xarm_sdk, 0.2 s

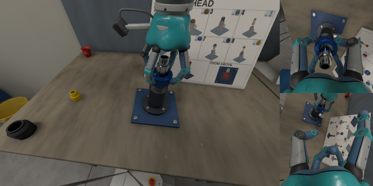R 398 -182 284, 18 69 -71, 97 -25 0, 56, tips 0 -35 123, 87 0 115, 0 34 123, 17 0 79. L 367 27 143, -1 -1 -100, 42 91 -1, 54, tips 0 33 123, 34 0 122, 0 -34 123, -33 0 123. Base. Head 16 48. Camera 152 22 302, 64 18 -74, 27 -96 0
right.set_servo_cartesian([398.4, -181.5, 284.1, -179.6, -45.0, 75.1])
right.set_gripper_position(375)
right.move_thumb(0.0, -34.7, 122.8)
right.move_index(87.4, 0.0, 115.0)
right.move_middle(0.0, 34.4, 123.0)
right.move_ring(17.4, 0.0, 79.3)
left.set_servo_cartesian([366.9, 27.1, 143.3, -179.3, -0.5, 155.1])
left.set_gripper_position(364)
left.move_thumb(0.0, 33.2, 122.5)
left.move_index(33.9, 0.0, 122.4)
left.move_middle(0.0, -34.2, 122.5)
left.move_ring(-33.4, 0.0, 122.6)
base.move(0.0, 0.0, 0.0)
head.move(15.9, 48.0)

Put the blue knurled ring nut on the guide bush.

right.move_thumb(0.0, -34.9, 122.0)
right.move_index(87.4, 0.0, 115.3)
right.move_middle(0.0, 33.8, 123.4)
right.move_ring(17.3, 0.0, 79.9)
left.set_servo_cartesian([366.8, 26.6, 133.3, -179.3, -0.5, 155.0])
left.set_gripper_position(267)
left.move_thumb(0.0, 18.1, 117.4)
left.move_index(11.0, 2.0, 114.5)
left.move_middle(0.0, -11.6, 114.7)
left.move_ring(-11.3, 2.0, 114.6)
